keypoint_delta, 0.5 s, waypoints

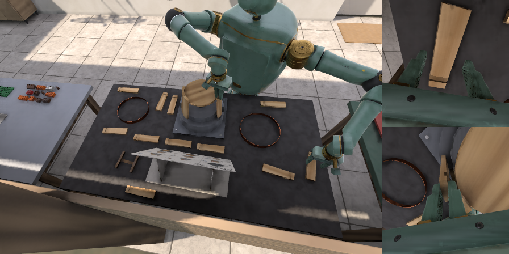R 96 696 605, 8 100 -5, -84 9 53, 11. L 555 897 320, 0 100 0, -93 0 38, 56. Base. Camera 943, -5 85 53, 100 6 0

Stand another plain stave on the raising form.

R488507507491501506509499495 L500530500500499500500499500 B500500500
